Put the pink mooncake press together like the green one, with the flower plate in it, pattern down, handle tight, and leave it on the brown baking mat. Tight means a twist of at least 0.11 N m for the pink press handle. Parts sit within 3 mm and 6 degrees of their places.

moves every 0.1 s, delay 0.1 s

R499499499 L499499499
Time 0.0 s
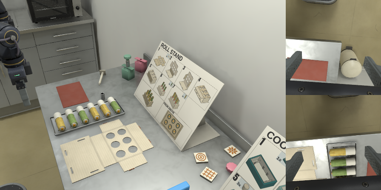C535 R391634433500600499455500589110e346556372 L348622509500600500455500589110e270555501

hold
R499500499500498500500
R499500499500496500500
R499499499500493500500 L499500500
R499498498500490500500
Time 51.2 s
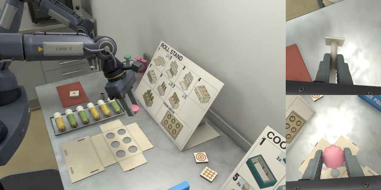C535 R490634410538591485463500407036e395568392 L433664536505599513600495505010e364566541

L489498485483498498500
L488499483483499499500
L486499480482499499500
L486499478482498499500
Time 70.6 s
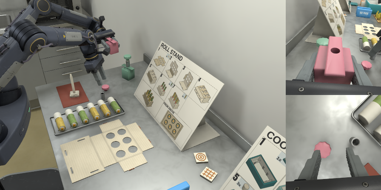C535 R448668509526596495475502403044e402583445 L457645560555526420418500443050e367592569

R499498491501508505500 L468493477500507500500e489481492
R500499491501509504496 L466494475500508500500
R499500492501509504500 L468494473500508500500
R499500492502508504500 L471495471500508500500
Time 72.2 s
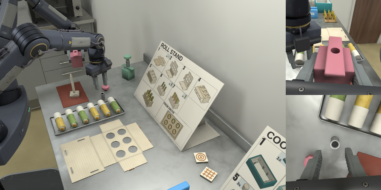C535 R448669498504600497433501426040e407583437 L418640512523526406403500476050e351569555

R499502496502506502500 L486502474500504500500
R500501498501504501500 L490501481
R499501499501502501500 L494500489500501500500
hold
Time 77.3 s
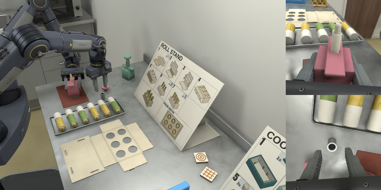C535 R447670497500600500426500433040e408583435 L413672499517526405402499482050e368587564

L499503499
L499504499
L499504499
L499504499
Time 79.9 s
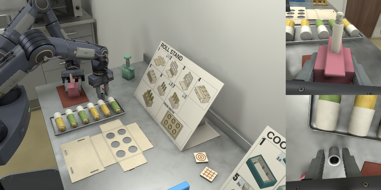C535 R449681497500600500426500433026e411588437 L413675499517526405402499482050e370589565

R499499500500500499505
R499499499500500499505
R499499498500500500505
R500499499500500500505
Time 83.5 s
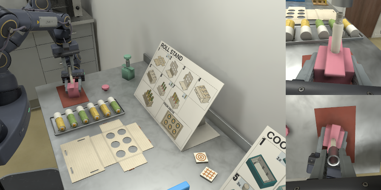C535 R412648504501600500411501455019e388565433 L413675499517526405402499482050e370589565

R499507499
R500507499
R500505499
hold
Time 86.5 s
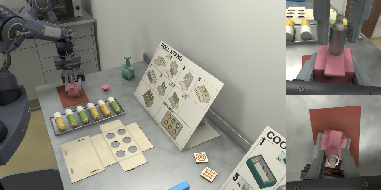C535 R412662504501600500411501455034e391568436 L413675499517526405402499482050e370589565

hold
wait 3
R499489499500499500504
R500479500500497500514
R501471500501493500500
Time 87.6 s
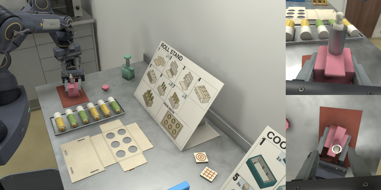C535 R414650505501600500421501439056e390567433 L413675499517526405402499482050e370589565

R516497503500482500500
R516501504500482500500
R517502505500482500500
R516504505500482500500
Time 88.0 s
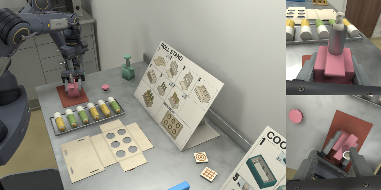C535 R422649507500600500440500420056e395571434 L413675499517526405402499482050e370589565

R517506505500482500500
R516506505500482500500
R515507506501482500500
R516508505501482499500
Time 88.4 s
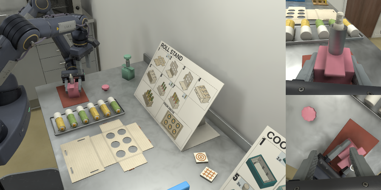C535 R429651509500600500462500407056e400576438 L413675499517526405402499482050e370589565

R517510505500482499500
R517510504500481500500
R515510504500482500500
R514510503501482500500
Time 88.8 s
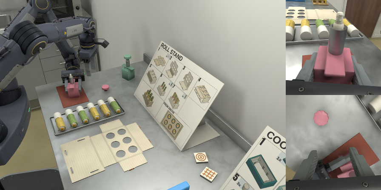C535 R435655511500600500484500401056e404582441 L413675499517526405402499482050e370589565

R512511503501482500500
R512511502500481499500
R512512502500481499500
R511513503500482500500
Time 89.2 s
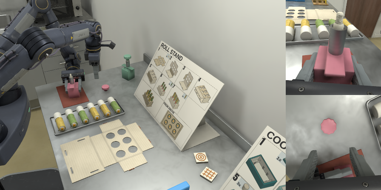C535 R441661513500600500515500401056e408588443 L413675499517526405402499482050e370589565

R512515503501482500500
R510516503501482500500
R510517502500482499500
R508519501500482500500
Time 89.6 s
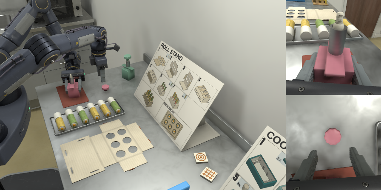C535 R446667515499600500540501408056e411595445 L413675499517526405402499482050e370589565

R507518501500482500500
R505514501501486500500
R502510501501491499500
R501504500500496499500
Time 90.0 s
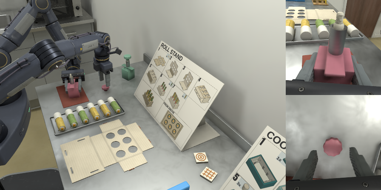C535 R449674516499600501559501419056e413601447 L413675499517526405402499482050e370589565

hold
R499499499500500500500
hold
R499500499500500500496
R499505499
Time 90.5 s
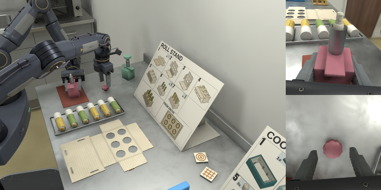C535 R449675516500600500561500421056e413601448 L413675499517526405402499482050e370589565

R499510500
R498514500
R498515500
R498513499
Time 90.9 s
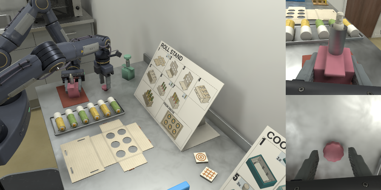C535 R449679516500600500561500421052e414603449 L413675499517526405402499482050e370589565

R498509499
R499503499
hold
hold
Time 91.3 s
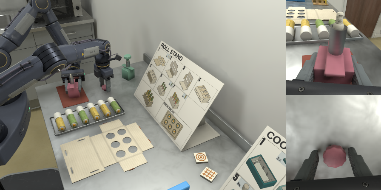C535 R449683516500600500561500421052e414605449 L413675499517526405402499482050e370589565

hold
R499499499501500500497
R500499499501500500508
hold
hold
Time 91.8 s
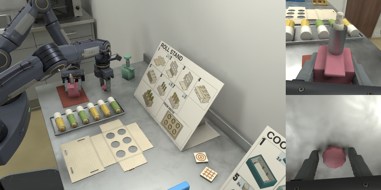C535 R449683516500600501561501421052e414605449 L413675499517526405402499482050e370589565

hold
R499499499500500500497
hold
hold
R499499499500500500497
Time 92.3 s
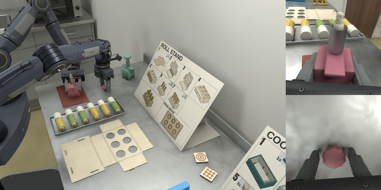C535 R449683516500600501561501421047e414605449 L413675499517526405402499482050e370589565

hold
R499499499500500500497
hold
R499499498500500500497
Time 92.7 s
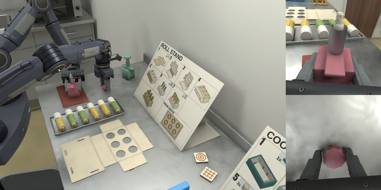C535 R449683516499600500561501421041e414605449 L413675499517526405402499482050e370589565

hold
R500499499500500500497
hold
R499498499
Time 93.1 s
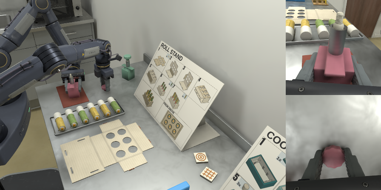C535 R449683516499600500561501421036e414605449 L413675499517526405402499482050e370589565

R498491498
R498483498
R497474498
R495470498
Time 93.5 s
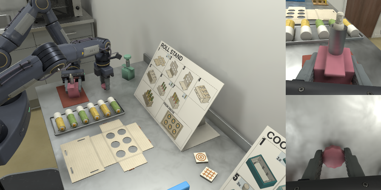C535 R449680516499600500561501421037e414603448 L413675499517526405402499482050e370589565

R493468497500498499500
R489468495500496499500
R487470494500495500500
R486472493500495500500
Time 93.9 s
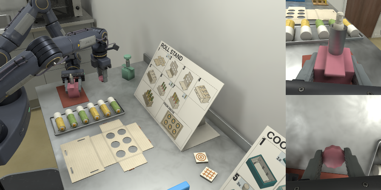C535 R446667515500600500563500423037e411596446 L413675499517526405402499482050e370589565

R482473493500495500500
R479475492500496500500
R476478492500495500500
R475482491500495500500
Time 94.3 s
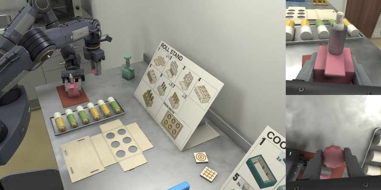C535 R439656513500600500569500427037e408588441 L413675499517526405402499482050e370589565

R472485490500493500500
R471489489500493500500
R469492489500492500500
R468495489500492501500e496489485
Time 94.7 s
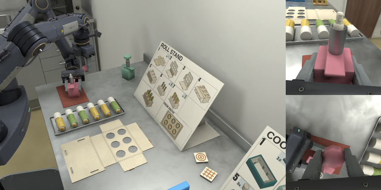C535 R429650509501600500575500434037e405580435 L413675499517526405402499482050e370589565

R468498490500492501500
R470500491500493500500
R476501493500495500500
R483502494500496500500
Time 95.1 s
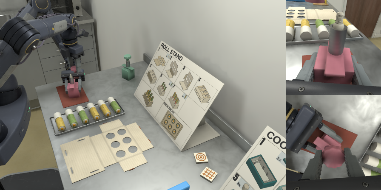C535 R416650506501600501582500442037e403575430 L413675499517526405402499482050e370589565

R492502496
R497501497
hold
hold
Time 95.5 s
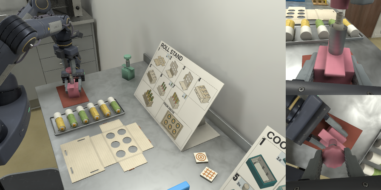C535 R412650504501600501584500445037e402574429 L413675499517526405402499482050e370589565

R498500499500500501500
R497500498
R498502498
R498502498
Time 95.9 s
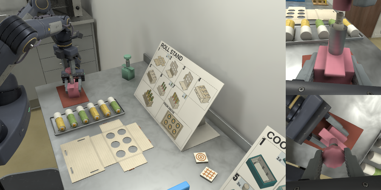C535 R411651504500600501584501445037e402574428 L413675499517526405402499482050e370589565

R499502498
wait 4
R500500499
hold
R499501499
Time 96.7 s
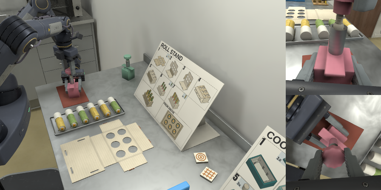C535 R411652504500600501584501445037e402574428 L413675499517526405402499482050e370589565

hold
hold
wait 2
R500500500
R500501500
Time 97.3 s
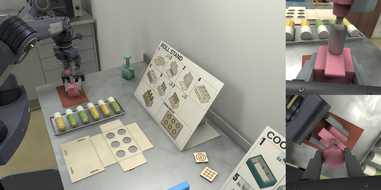C535 R411652504500600501584501445037e402574428 L413675499517526405402499482050e370589565

hold
R499501498
R499501498
hold
